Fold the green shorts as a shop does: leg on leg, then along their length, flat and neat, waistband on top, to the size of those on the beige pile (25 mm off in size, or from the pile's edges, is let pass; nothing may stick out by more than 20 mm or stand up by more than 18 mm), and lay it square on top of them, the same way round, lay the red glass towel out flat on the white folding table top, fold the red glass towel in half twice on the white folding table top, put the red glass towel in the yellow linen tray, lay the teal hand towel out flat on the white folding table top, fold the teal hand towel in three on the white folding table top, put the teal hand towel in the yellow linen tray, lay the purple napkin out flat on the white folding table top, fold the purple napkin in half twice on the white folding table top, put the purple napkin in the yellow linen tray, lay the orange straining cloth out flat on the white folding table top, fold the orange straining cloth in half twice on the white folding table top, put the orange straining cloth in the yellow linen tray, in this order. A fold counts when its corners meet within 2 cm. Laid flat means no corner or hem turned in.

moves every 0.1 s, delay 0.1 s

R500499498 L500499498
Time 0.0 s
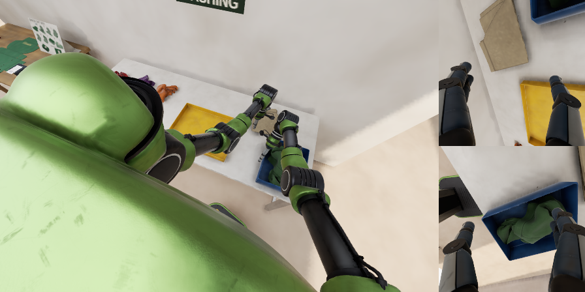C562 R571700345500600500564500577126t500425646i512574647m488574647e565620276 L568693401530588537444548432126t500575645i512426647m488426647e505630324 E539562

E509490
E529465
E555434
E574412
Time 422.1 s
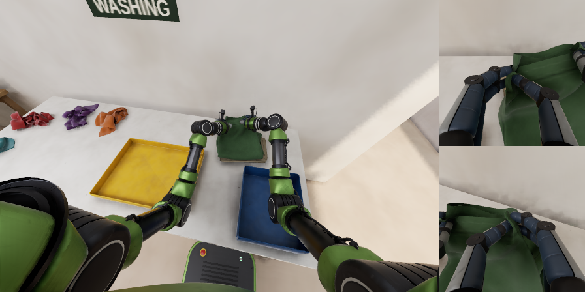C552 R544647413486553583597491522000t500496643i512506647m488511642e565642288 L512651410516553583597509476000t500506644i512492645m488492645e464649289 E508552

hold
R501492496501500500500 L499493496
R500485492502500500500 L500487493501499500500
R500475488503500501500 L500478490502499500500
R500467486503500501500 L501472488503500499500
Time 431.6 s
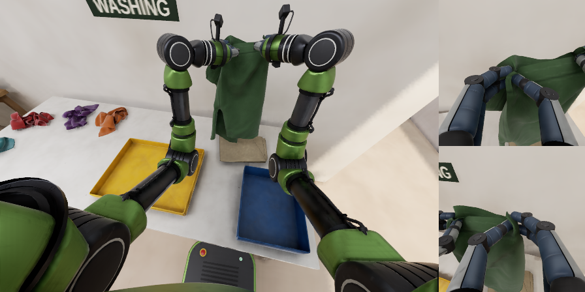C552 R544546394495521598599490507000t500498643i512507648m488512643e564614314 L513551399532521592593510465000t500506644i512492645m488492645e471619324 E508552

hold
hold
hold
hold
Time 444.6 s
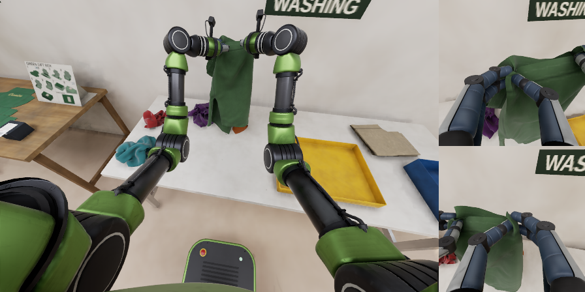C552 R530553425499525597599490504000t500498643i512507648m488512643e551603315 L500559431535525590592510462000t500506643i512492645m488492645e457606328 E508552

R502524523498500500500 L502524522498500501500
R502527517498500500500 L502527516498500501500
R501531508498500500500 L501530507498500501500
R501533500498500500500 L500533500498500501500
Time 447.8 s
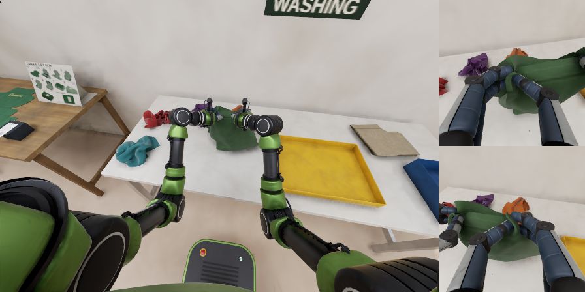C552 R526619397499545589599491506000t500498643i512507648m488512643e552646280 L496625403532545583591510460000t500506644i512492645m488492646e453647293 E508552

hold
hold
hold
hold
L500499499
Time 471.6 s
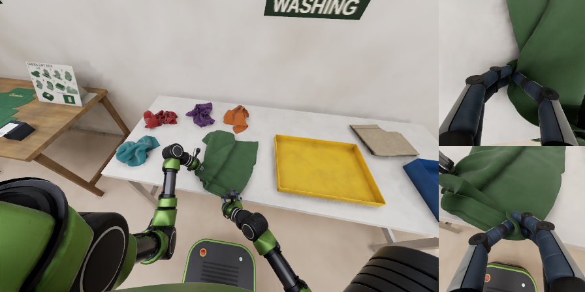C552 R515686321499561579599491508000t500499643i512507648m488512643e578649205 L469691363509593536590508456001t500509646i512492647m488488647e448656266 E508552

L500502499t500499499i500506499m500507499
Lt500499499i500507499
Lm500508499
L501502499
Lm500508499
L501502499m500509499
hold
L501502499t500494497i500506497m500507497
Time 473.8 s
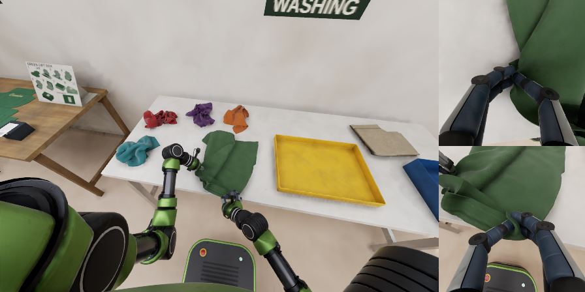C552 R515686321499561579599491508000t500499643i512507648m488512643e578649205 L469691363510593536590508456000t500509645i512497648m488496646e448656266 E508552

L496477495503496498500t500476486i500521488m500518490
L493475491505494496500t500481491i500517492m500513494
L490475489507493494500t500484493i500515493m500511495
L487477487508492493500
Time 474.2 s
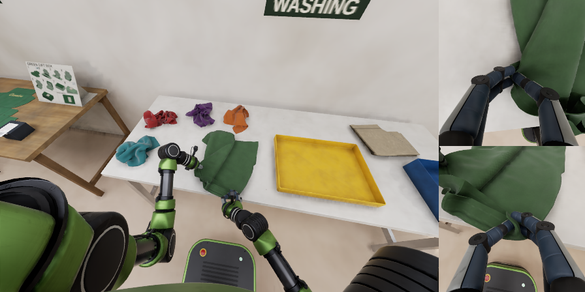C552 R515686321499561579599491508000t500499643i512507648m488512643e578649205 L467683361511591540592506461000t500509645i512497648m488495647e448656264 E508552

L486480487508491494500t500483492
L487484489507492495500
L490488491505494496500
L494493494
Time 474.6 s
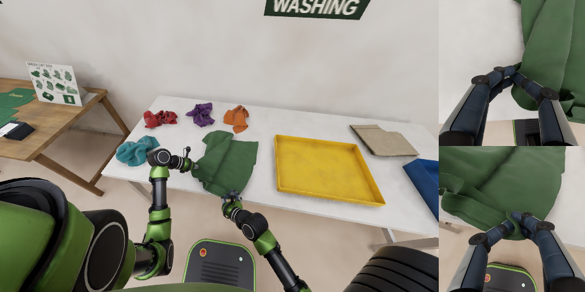C552 R515686321499561579599491508000t500499643i512507648m488512643e578649205 L463676357513586549596503471000t500509646i512496648m488495647e448657255 E508552

hold
L499499498501500500500
hold
hold
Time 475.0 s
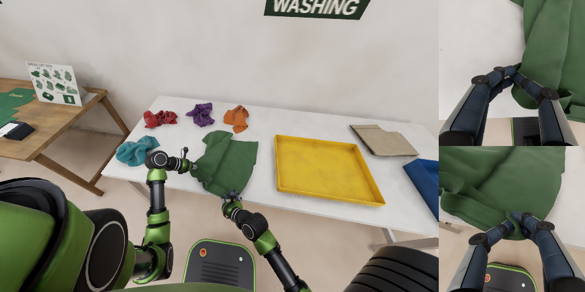C552 R515686321499561579599491508000t500499643i512507648m488512643e578649205 L462675356513585551596502472000t500509646i512496648m488495647e448657253 E508552

hold
R500498500
R501493502 L499495500501501499500
R501487506499500500500 L497491501502502499500
R502478510498500501500 L494484503504503499500
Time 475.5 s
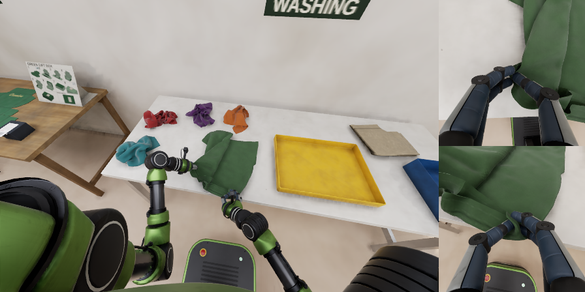C552 R515685322499561579599491508000t500499643i512507648m488512643e577649205 L462675356513585551596502472000t500509646i512496648m488495647e448657252 E508552

R503471515497500501500 L492480504506504499500
R504467517496500501500 L492477505507504498500
R504466519496501500500 L492476505507505498500
R504467519496501500500 L492475506507505498500
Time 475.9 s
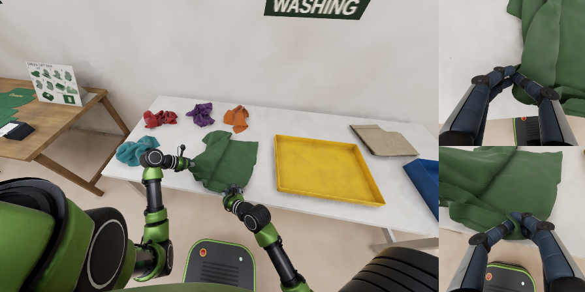C552 R515677326498564577599493508000t500499643i512507648m488512643e572651208 L460669358517581556595502468000t500509646i512496648m488495647e448657254 E508552

R504467519496501500500 L493474507507505499500
R504467520496500501500 L494475508507505499500
R505466520496500501500 L494474509507505499500
R505467520 L494474509507505498500
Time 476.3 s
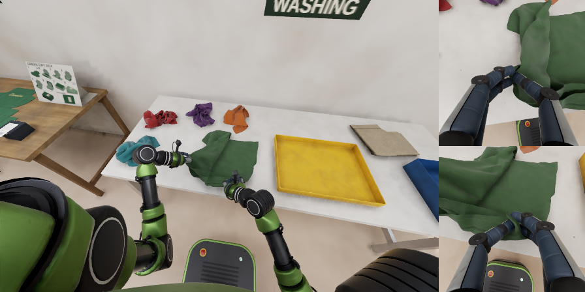C552 R517665333498568574599493508000t500499643i512507648m488512643e566655218 L457660361522576561593504463000t500509646i512496648m488495647e447657259 E508552

R506467520498501500500 L494474509507504498500
R506468521500501500500 L495474509506503498500
R506468521503500500500 L496473510506501498500
R506469522505500500500 L497473511506500497500
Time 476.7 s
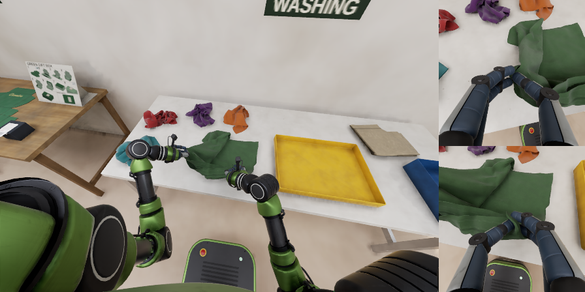C552 R519654341498570572600494508000t500499643i512507648m488512643e560657230 L455651364527570566591505458000t500509646i512496648m488495647e445656264 E508552

R506470522506500500500 L497474513507500497500
R507470523507500500500 L498474514507500497500
R507470523507500501500 L498474515506500498500
R507470523507500501500 L498474516506500498500
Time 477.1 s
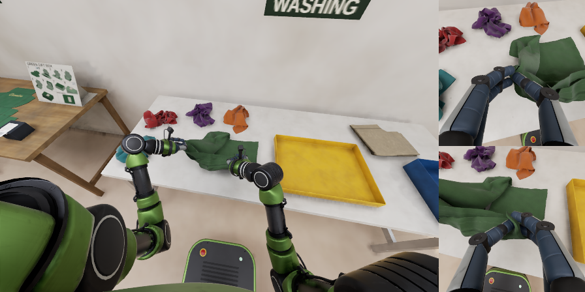C552 R521644349498565576600494508000t500499643i512507648m488512643e557657240 L454642369529564571591505458000t500509646i512496648m488495647e443655270 E508552

R506470523507500500500 L499474517506500498500
R506471523507500500500 L499474517506500497500
R507471524507500500500 L499473518506500497500
R507471524506500500500 L499473518507500497500
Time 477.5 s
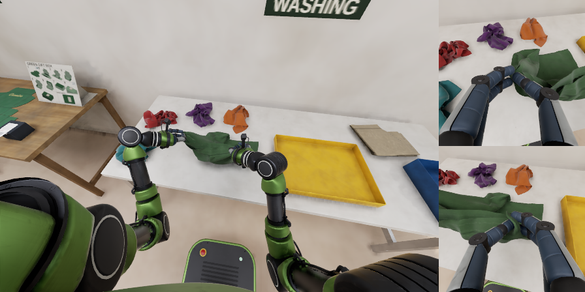C552 R521632352498558581600494507000t500499643i512507648m488512643e553655243 L452632370531559575591505458000t500509646i512496648m488495647e438652271 E508552

R506471524506500500500 L500474518507500498500
R506471524506500500500 L500473518506500498500
R505472523506500500500 L501473519506500498500
R505471524506501500500 L501473520505500498500
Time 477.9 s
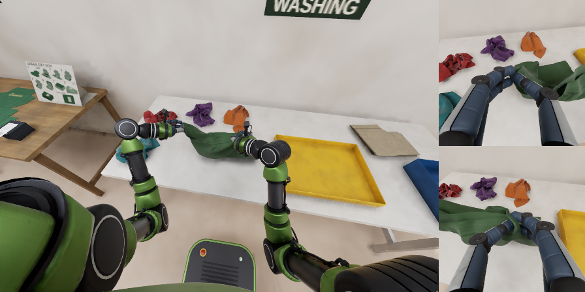C552 R523622361497552585600494507000t500499643i512507648m488512643e552653254 L451622376532552579591506459000t500509646i512496648m488495647e436650278 E508552

R504471525505501500500 L501473521505500498500
R504471526505500501500 L501472522504500498500
R504472525505500501500 L501473522504500498500
R505473525505500500500 L502473522504500498500
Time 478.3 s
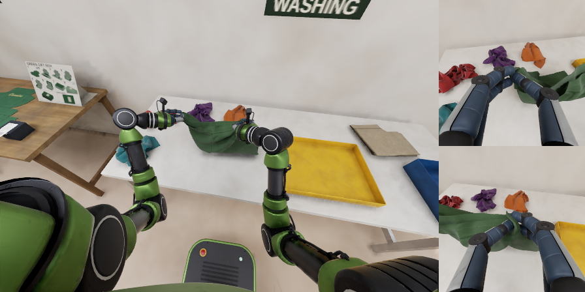C552 R524612370498547588600493506000t500499643i512507648m488512643e551649265 L451613384534547582591506459000t500509646i512496648m488495647e434646286 E508552

R505473525504500500500 L502472523504500499500
R505473525504500500500 L502472524505500499500
R505473526504500500500 L502472525505500499500
R504473526505500500500 L503472525504500498500
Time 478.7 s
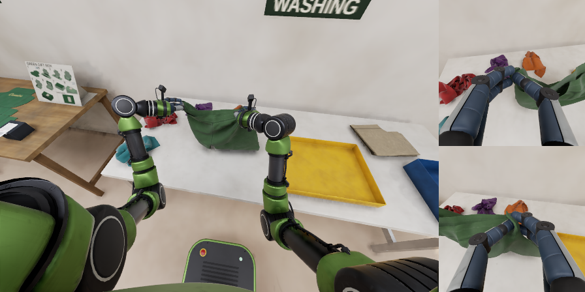C552 R525603379497542591600493506000t500499643i512507648m488512643e551645275 L452604393535543584591506459000t500509646i512496648m488495647e433641295 E508552

R504472526505500500500 L503472526504500498500
R504472526505500500500 L504472525504500498500
R505473525504500500500 L504472525505499498500
R505473525504500500500 L504472525
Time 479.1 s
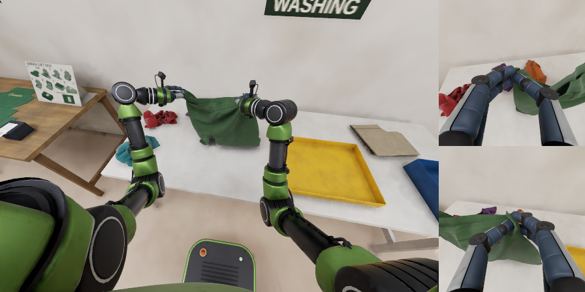C552 R526594389497537593600493506000t500499643i512507648m488512643e551639284 L453595402536538585591506459000t500509646i512496648m488495647e432634304 E508552

R505473526504500500500 L504472525504500499500
R505472526 L503472526503500499500
R505472526503500501500 L503472526503500499500
R505472526503500501500 L504473526503500499500
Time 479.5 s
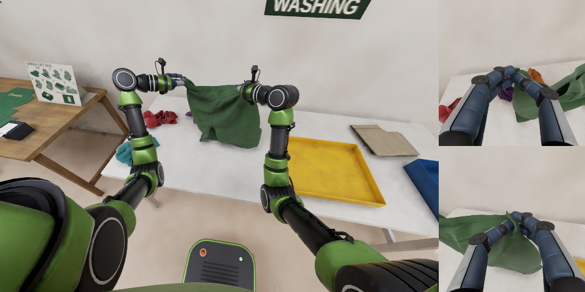C552 R528585399497534594600493505000t500499643i512507648m488512643e551632293 L454585412536534587591506460000t500509645i512496648m488495647e431627312 E508552

R506473526503500500500 L505473526503500499500
R506473526503500500500 L506473526503500499500
R506474526503500500500 L506473526
R506474526503500500500 L505473526503499499500t500482491i500516491m500513493
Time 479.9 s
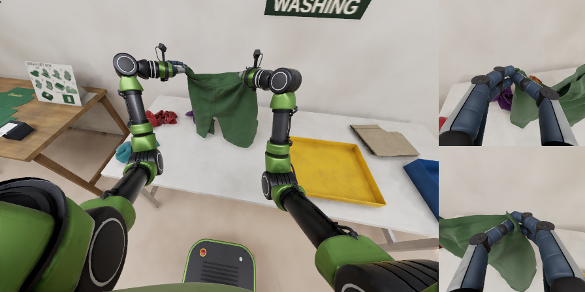C552 R529575408497531595600493505000t500499643i512507648m488512643e552624301 L455576422537531588591506460000t500509645i512496648m488495647e431618319 E508552

R506474525 L505473526
R505478521502500500500 L504477521502500499500t500483492i500516492m500512494
R504482515502500500500 L504482516502500499500m500513494
R503489508 L502489508t500480489i500519490m500515492
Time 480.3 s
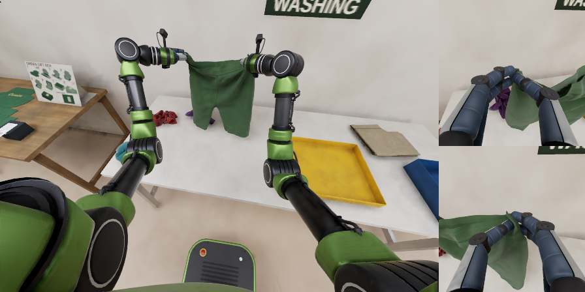C552 R531567418497528596600493505000t500499643i512507648m488512643e553615308 L456567431536528589592506460000t500509645i512496648m488495646e432609326 E508552

Lt500484492i500515492m500512494
hold
hold
Lm500512495
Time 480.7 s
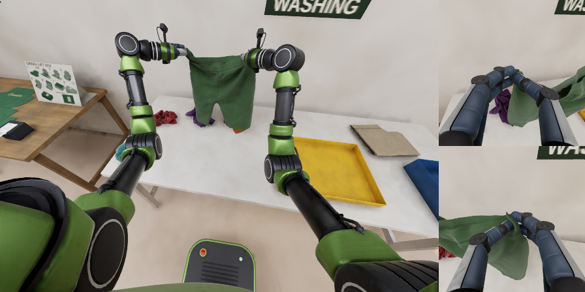C552 R531564420497527596600493505000t500499643i512507648m488512643e553612310 L457565434537527589592506460000t500509645i512496648m488495646e432606327 E508552

hold
hold
L502498498
R502499498
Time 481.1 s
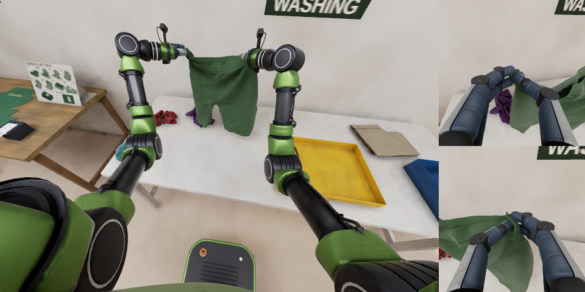C552 R531564420497527596600493505000t500499643i512507648m488512643e553612310 L457565434536527589592506461000t500509645i512496648m488495647e432606327 E508552

hold
hold
hold
hold
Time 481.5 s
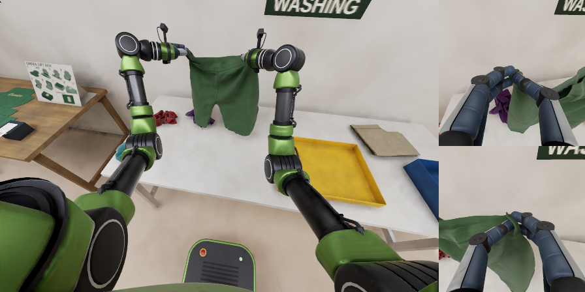C552 R532564420497527596600493505000t500499643i512507648m488512643e553612310 L457565434536527589592506461000t500509645i512496648m488495647e432606327 E508552

hold
hold
hold
hold
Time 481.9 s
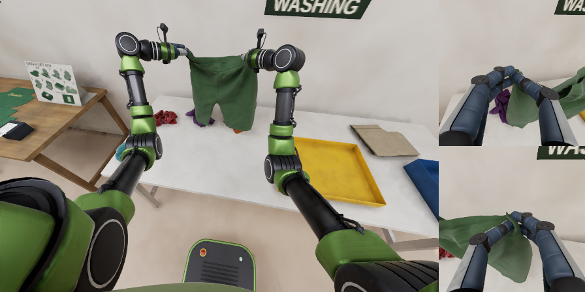C552 R532564420497527596600493505000t500499643i512507648m488512643e553612310 L457565434536527589592506461000t500509645i512496648m488495647e432606327 E508552

hold
hold
hold
hold
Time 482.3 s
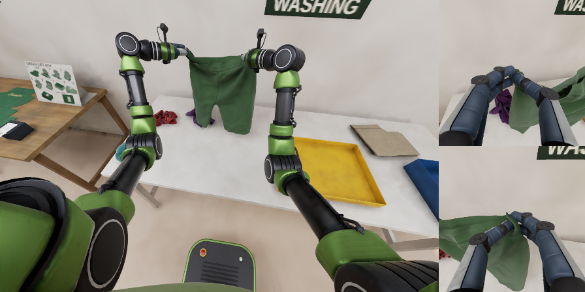C552 R532564420497527596600493505000t500499643i512507648m488512643e553612310 L457565434536527589592506461000t500509645i512496648m488495647e432606327 E508552

hold
hold
hold
hold
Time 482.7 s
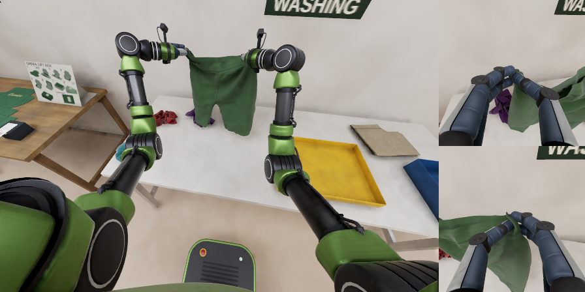C552 R532564420497527596600493505000t500499643i512507648m488512643e553612310 L457565434536527589592506461000t500509645i512496648m488495647e432606327 E508552

hold
hold
hold
hold
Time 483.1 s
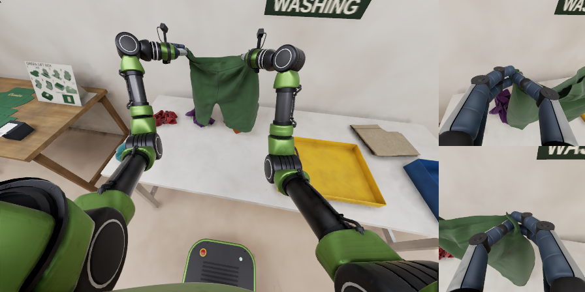C552 R532564420497527596600493505000t500499643i512507648m488512643e553612310 L457565434536527589592506461000t500509645i512496648m488495647e432606327 E508552

hold
hold
hold
hold
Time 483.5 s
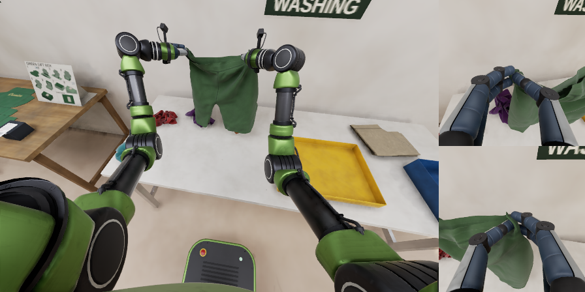C552 R532564420497527596600493505000t500499643i512507648m488512643e553612310 L457565434536527589592506461000t500509645i512496648m488495647e432606327 E508552

hold
hold
hold
hold
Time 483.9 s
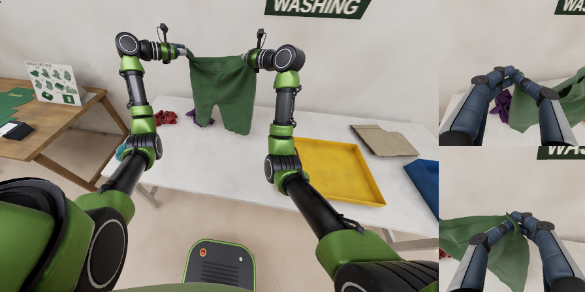C552 R532564420497527596600493505000t500499643i512507648m488512643e553612310 L457565434536527589592506461000t500509645i512496648m488495647e432606327 E508552

hold
hold
hold
hold
